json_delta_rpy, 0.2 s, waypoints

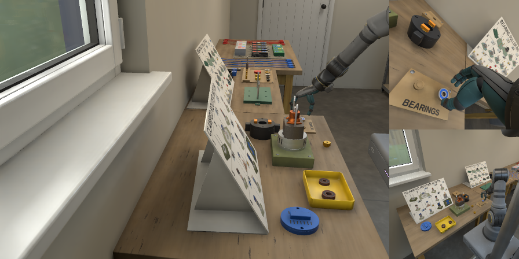R 386 -278 52, 0 0 -100, 96 -28 0, 42, tips 13 12 104, 17 66 106, 3 67 105. Base. Camera 572 1120 575, 16 -90 -40, -99 -17 -1

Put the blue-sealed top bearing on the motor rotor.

{"arm": {"position": {"x": -2.2, "y": 1.0, "z": -17.9}, "thumb": {"thumb_x": 0.1, "thumb_y": -0.3, "thumb_z": 0.0}, "index": {"index_x": 0.0, "index_y": 0.9, "index_z": 0.1}, "middle": {"middle_x": 0.0, "middle_y": 0.2, "middle_z": 0.0}}, "base": {"forward": 0.0, "left": -0.1, "turn_left": 0.0}}
